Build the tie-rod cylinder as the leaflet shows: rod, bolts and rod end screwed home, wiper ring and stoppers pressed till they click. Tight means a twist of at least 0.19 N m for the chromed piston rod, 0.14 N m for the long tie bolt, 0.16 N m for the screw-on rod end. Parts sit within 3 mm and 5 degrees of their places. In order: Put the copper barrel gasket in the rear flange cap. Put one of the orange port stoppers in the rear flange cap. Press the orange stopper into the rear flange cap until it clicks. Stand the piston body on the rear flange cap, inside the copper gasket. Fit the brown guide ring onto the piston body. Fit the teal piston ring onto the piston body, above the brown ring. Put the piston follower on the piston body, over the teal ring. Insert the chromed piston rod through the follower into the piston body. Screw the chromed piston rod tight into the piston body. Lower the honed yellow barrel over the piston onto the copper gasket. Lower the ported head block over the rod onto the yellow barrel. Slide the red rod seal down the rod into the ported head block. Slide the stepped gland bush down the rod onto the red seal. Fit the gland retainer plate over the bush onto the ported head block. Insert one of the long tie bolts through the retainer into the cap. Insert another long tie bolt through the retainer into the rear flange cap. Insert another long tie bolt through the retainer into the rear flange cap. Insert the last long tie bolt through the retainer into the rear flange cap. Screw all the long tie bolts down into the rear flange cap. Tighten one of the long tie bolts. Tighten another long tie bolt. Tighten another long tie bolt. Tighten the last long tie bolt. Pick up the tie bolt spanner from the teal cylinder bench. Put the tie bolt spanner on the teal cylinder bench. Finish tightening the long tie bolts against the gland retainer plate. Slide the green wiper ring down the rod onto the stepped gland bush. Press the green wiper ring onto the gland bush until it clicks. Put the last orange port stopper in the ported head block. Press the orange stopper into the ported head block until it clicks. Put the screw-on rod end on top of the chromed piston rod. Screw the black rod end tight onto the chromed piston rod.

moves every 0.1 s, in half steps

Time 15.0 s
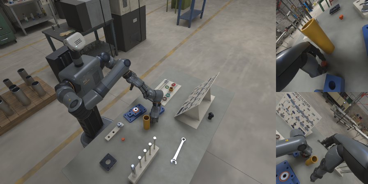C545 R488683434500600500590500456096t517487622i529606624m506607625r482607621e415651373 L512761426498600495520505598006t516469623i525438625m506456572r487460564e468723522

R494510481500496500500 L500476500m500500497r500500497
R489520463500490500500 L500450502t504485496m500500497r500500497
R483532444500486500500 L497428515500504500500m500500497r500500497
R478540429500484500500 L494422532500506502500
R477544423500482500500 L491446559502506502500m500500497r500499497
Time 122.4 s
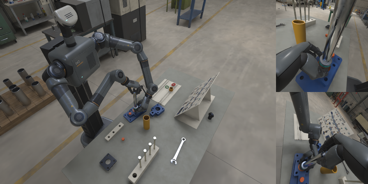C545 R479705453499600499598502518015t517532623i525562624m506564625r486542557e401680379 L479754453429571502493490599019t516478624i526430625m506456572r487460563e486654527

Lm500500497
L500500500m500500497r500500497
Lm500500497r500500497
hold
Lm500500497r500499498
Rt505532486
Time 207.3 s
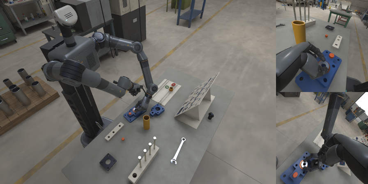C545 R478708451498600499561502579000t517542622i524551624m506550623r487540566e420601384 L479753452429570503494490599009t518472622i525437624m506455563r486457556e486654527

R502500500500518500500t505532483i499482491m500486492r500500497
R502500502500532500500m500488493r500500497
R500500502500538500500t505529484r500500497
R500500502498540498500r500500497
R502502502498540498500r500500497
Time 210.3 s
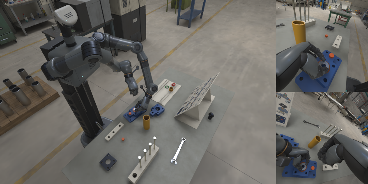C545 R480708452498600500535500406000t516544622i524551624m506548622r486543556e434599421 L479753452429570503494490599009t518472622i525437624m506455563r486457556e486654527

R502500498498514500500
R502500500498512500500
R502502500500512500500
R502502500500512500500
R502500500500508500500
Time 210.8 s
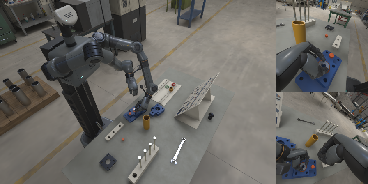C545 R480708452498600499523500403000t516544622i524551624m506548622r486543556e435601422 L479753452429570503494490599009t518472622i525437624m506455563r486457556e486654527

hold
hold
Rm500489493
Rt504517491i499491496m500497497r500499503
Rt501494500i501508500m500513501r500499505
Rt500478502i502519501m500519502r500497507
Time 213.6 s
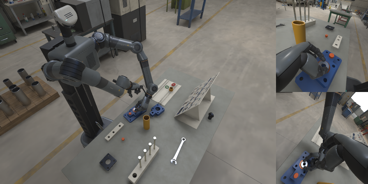C545 R478708451499600498564502577035t517521624i526573625m506573624r487541567e420599385 L479753452429570503494490599009t518472622i525437624m506455563r486457556e486654527

hold
hold
hold
R502500500
Rt500504500i500497500m500498500
Rt500506500i500495500m500495500
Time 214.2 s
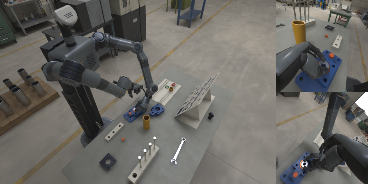C545 R478708451498600499561502579034t517522624i526572625m506572624r487541567e420601384 L479753452429570503494490599009t518472622i525437624m506455563r486457556e486654526

hold
Rt500505500i500495500m500495500
Rt500504500i500495500m500495500
Rt500504500i500495500m500495500
Rt500504500i500495500m500495500
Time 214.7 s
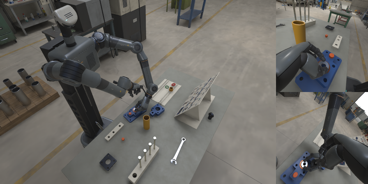C545 R478708451498600499561502579020t517529624i525565625m506565624r487541567e420601384 L479753452429570503494490599009t518472622i525437624m506455563r486457556e486654526

Rt500505500i500495500m500495500
Rt500505500i500495500m500495500
Rt500505500i499495500m500495500
Rt500505500i499495500m500495500
Rt500505500i499494500m500495500
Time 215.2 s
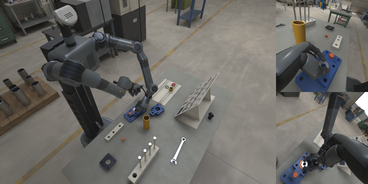C545 R478708451498600499561502579004t517536624i524557625m506557625r487541567e420601384 L479753452429570503494490599009t518472622i525437624m506455563r486457556e486654526

Rt500505500i499494500m500495500
Rt500503499i500497499m500498499
Rt501515495i499492497m500493497r500500498
Rt503527488i499486494m500488494r500500497
Rt505534482i498481491m500484491r500500497
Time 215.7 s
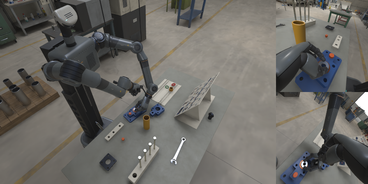C545 R478708451498600499561502579000t516543623i524552625m506550623r487541565e420601384 L479753452429570503494490599009t518472622i525437624m506455563r486457556e486654526

Rr500500497
R502500500500502500500r500500497
R502500502500516500500r500500497
R500500502500532500500r500500497
R500500502500538500500r500500497
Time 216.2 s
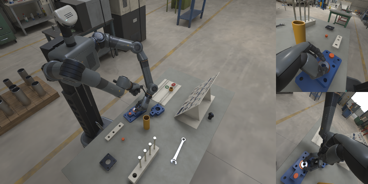C545 R478708452498600499570502571000t516545622i524552625m506549623r487541561e420600385 L479753452429570503494490599009t518472622i525437624m506455563r486457556e486654527

R500500502498540498500
R502502500498540498500r500501497
R502500500500540500500e507482527
R502500502500540500500
R502500502498538498500r500501499
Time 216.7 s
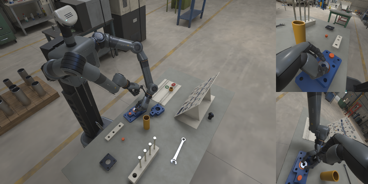C545 R478708452498600500592502540000t516545622i524552625m506549623r487542557e421595391 L479753452429570503494490599009t518472622i525437624m506455563r486457556e486654527

R500500502498538498500
R500500502498540500500
R502500502498540500500
R502500500498538498500
R502500500500540498500e512488539
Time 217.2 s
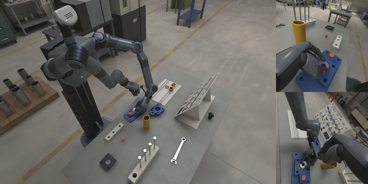C545 R478708452498600499600502504000t516545622i524552625m506549623r486543556e424592399 L479753452429570503494490599009t518472622i525437624m506455563r486457556e486654527

R502500502500540500500
R502500502498538500500
R502502502498540500500
R504500499498540498500
R502500500498538498500
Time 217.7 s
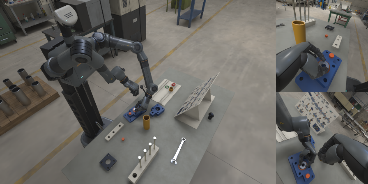C545 R479708452498600499594501466000t516545622i524552625m506549623r486543556e427591409 L479753452429570503494490599009t518472622i525437624m506455563r486457556e486654526

R502500500498538500500e511502535
R502502502500540500500
R502500502500540500500
R502500500498540500500
R504500499498540498500e510510529
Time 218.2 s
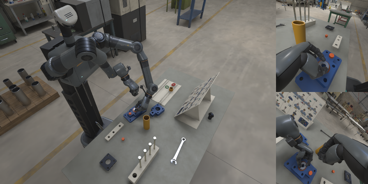C545 R479707452498600500575501434000t516545622i524552625m506549623r486543556e430593416 L479753452429570503494490599009t518472622i525437624m506455563r486457556e486654526

R504502499498538498500
R502500502498538500500
R502500500498540500500
R502500500500540500500
R504500499500538500500
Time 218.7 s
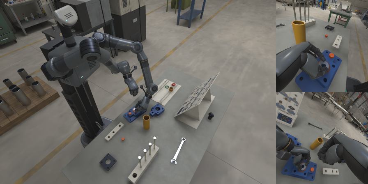C545 R479707452498600500545500411000t516545622i524552625m506549623r486543556e433597421 L479753452429570503494490599009t518472622i525437624m506455563r486457556e486654527

R502502500498538500500e510516518
R502500500498536500500
R502500500500522500500
R502500498500508500500
hold
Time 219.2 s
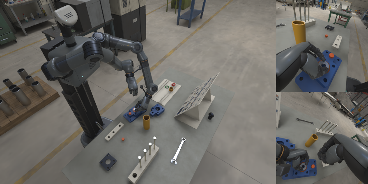C545 R480708452498600500522500402000t516545622i524552625m506549623r486543556e435600423 L479753452429570502494490599009t518472622i525437624m506455563r486457556e486654527

hold
L500500500
hold
hold
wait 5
R500498500500498500500 Lt501482495
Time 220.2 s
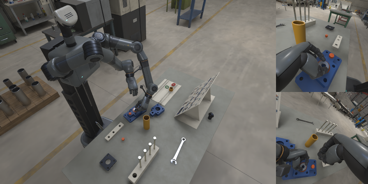C545 R480708452498600499522500402000t516545622i524552625m506549623r486543556e435600423 L479753452429570502493490599009t518472622i525437624m506455563r486457556e486654527

R499486494500492500500t505524487i499486493m500492494r500500501 Lt501485496i499514495m500500501r500501501
R499472486500482500500t502501497i501506500m500508500r500499505 L502500500t500497500i500502499m500501505r500501505
R498458478500472500500t501478502i502521501m500520502r500500507 Lt499509501i501490501m500502508r500501507
R495450474500468500500t500472502i502521500m500524502r500498508 L502498500t499513501i501486501m500500506r500500507
R494446471500464500500t499473503i502518500m500522502r500498506 L502492500t498515501i501486501m500500506r500501505
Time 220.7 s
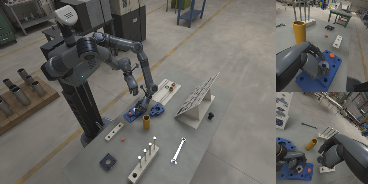C545 R479701449498600499537500407009t517537622i525564625m506561624r487542562e429591417 L480753452429570502494490599013t518474623i525433624m506457569r487458562e486653527

R495446466500464500500t500485500i501510499 L504484499t499511500i501493500m500500505r500501504
R492446461500466500500e448452451 L512472500t500503500i500498500
R492446457500464500500e441454446 L515466501
R490448451500464502500t500499500e435462439 L508474511497500505500t500498500
R489450445500466502500 L498486521492498510500
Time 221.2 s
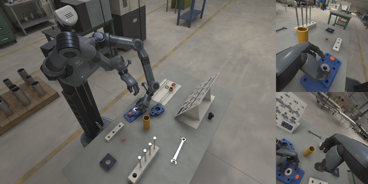C545 R478684437499600499569500428046t517515623i526578624m506578625r487540566e415579402 L482746453428570502494491599029t517485624i526422625m506457575r487459567e487649529

R486452440500466500500 L492492534484494513500
R486452438502464500500 L488490545476492515500
R485452436502464500500 L485488550472490516500
R483452434500464500500 L483488548470486516500
R483452436500464500500e403522431 L482488542468484514500
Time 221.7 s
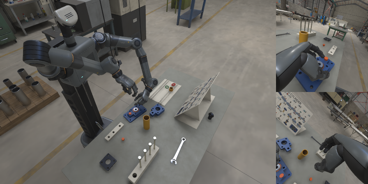C545 R475672421500600499588500452046t517515624i526578624m506578625r487540566e391577381 L479743462422560484487509599028t517485624i526422625m506457575r487459567e483654544

R485452436500464500500e402544427 L483490540467480510500
R485454434500466502500e407558432 L484492534471478506500
R487454435500466502500e415556449 L483492530472476503500
R490462447500472500500 L485494527474472501500
R493474463500480500500 L485496525475470499500
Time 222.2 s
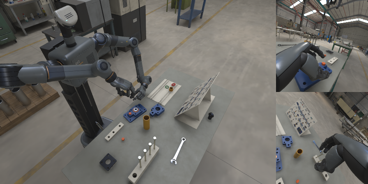C545 R471659403500600500599500485046t517515624i526578624m506578625r487540566e367589366 L474740471427546450464536586028t517485624i526422625m506457575r487459567e474660560

R497484482500488500500 L486500521479470496500
R499494494 L487502517483468495500
L484506513488466492500
L481510508494464491500
L476514505500464490500e464506536
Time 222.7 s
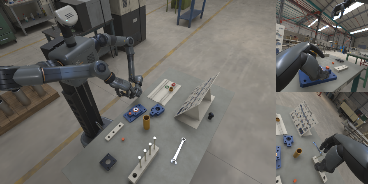C545 R470657400500600500600500490046t517515624i526578624m506578625r487540566e364591365 L471741474449541424443550565028t517485624i526422625m506457575r487459567e463663571

L472518501506464491500
L467524498515468491500
L458528496521474492500
L450530495527484493500
R500500500 L444532495531492494500
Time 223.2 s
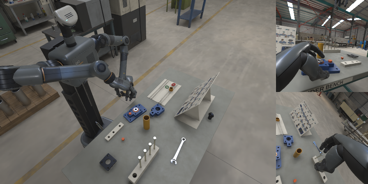C545 R470657400500600500599500490046t517515624i526578624m506578625r487540566e364591365 L462748474473556422431546556028t517485624i526422625m506457575r487459567e453665580

L440530497532502498500
L437528500531510500500e486498511
L436526504527516503500e493496507
L432524507525520503500e497496505
L431522511523526504500
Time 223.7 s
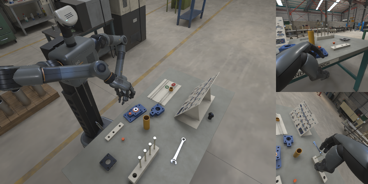C545 R470657400500600500599500490046t517515624i526578624m506578625r487540566e364591365 L444756474467574442437528572028t517484624i526422625m506457575r487459567e449665583

L430522516520530506500
L431524522516534507500
L431526522512536508500e495512497
L435526523508534511500e455532511
L441524522504530511500e440538516
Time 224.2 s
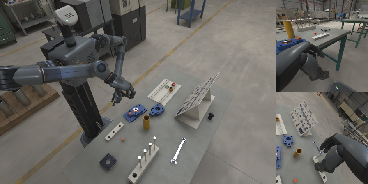C545 R470657400500600500599500490046t517515624i526578624m506578625r487540566e364591365 L426762479449578464459515590028t517484624i526422625m506457575r487459567e446668583

L439522520500530512500e452536505
L437526520496534513500e466538492
L434528517493534516500
L435528513491532516500
L437530512489532516500
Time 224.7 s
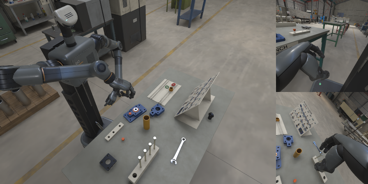C545 R470657400500600500599500490046t517515624i526578624m506578625r487540566e364590365 L406769485430568481488516598028t517484624i526422625m506457575r487459567e436679580

L437532510485532517500
L442532507487528515500
L453530507488524512500
L467524506492518510500
L478516504495512507500
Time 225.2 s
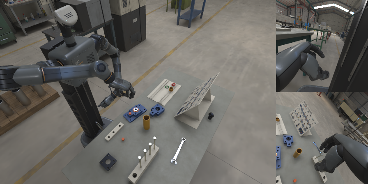C545 R470657400501600500599499490046t517515624i526578624m506578625r487540566e364590365 L391777488418557491509528596028t517484624i526422625m506457575r487459567e431691570

L488510502496508503500
hold
hold
hold
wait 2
Lt500504501i500495501m500500505
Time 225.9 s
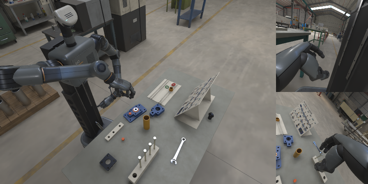C545 R470657400500600500599499490046t517515624i526578624m506578625r487540566e364590365 L390778488417556493512530595029t517485624i526422625m506457575r487459567e431692569

Lt500513501i501486501m500496522
Lt500522500i502480500m500474542
Lt500523497i502481498m500442542
Lt500516497i502485497m500441526
Li501491498m500461507
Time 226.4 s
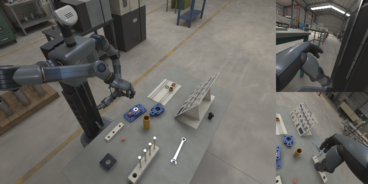C545 R470657400500600500599499490046t517515624i526578624m506578625r487540566e364590365 L390778488417556493512529595095t517511622i529397624m506401625r487459567e431692569

Lm500485499
hold
hold
R500504500 L500504500
R500510500e502510500 L500510500e506510499
R500518500e500520500 L500518500e506518501
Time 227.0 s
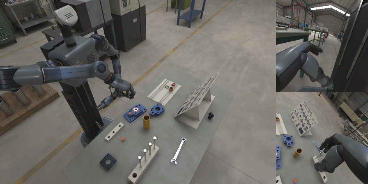C545 R470658400500600500599499490046t517515624i526578624m506578625r487540566e365591365 L390779488417556493512530595096t516512622i529394623m506393624r487459567e431693568

R500526500e500528500 L500526502e502528502
R500532500e500534500 L498532500e500534500
R500540500e502540500 L498540500e500540498
R500548500e504542499 L500548500e497544494
R500548500e504542499 L500548500e497546494
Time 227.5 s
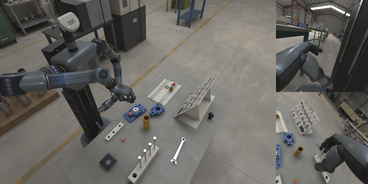C545 R470668400500600500599500490046t517515624i526578624m506578625r487540566e365601365 L390789488417556493512529595096t516512622i529394623m506393624r487459567e431703568

R500544500e502542500 L500544500e499544496
R500540500e500540500 L500542500e500542498
R500536500e500538500 L500536500e500538502
R500538500e500538500 L500536500e500538502
R500538500e500540500 L500538500e500538502
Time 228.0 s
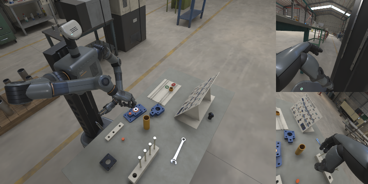C545 R470678400500600500599500490046t517515624i526578624m506578625r487540566e365612365 L390799488417556493512530595096t516512622i529394623m506393624r487459567e431714568

R500540500e500540500 L500540500e500542500
R500542500e500540500 L500542500e500542498
R500540500e500540500 L500542500e500542498
R498538500e500540500 L500538500e500540500
R500538500e500540500 L500538500e500538502
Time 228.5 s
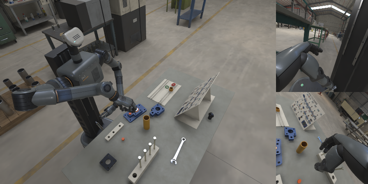C545 R470691400500600500599500490046t517515624i526578624m506578625r487540566e365623365 L390812488417556493512530595096t516512622i529394623m506393624r487459567e431725567

R500538500e500540500 L498538502e502538502
R500540500e502540500 L500540500e500540500
R500540500e500540500 L500540500e500542498
R500538500e500540500 L500538500e500540500
R500536500e500538500 L500538500e500538502
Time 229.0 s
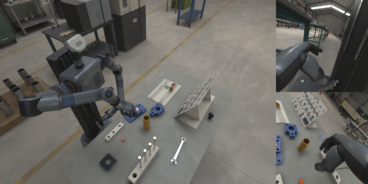C545 R470701400500600500599499490046t517515624i526578624m506578625r487540566e365634365 L390823488417556493512530595096t516512622i529394623m506393624r487459567e431736567

R500540500e500540500 L500540500e500540500
R500540500e500540500 L500538500e500540500
R500540500e500540500 L500540500e500540500
R500540500e500540500 L500540500e500542500
R498540500e500540500 L500540500e500542500
